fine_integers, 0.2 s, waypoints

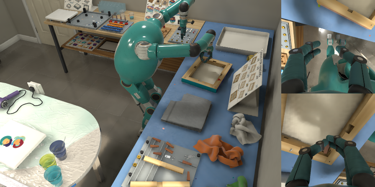R 489 58 883, -7 -3 -100, -97 -21 7, 0, tips 0 -7 145, 12 3 144, -12 10 147. L 293 138 1052, 0 1 -100, -1 -100 -1, 40, tips 0 29 146, 12 -28 147, -12 -28 147. Base. Camera 445 -1629 2027, -22 71 -67, 97 24 -7
48941,5808,88296,23909,-19290,-518,0,0,-717,14460,1152,310,14445,-1151,1022,14702,29342,13753,105215,-31344,113,-70,3985,0,2908,14568,1151,-2787,14661,-1152,-2787,14661,0,0,0

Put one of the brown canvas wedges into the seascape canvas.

48928,6337,87697,23921,-19311,-386,0,0,-14,14108,1152,158,14375,-1152,115,14311,29339,13747,105217,-31349,111,-71,4037,0,2904,14573,1151,-2759,14700,-1152,-2759,14700,6,-5,-1
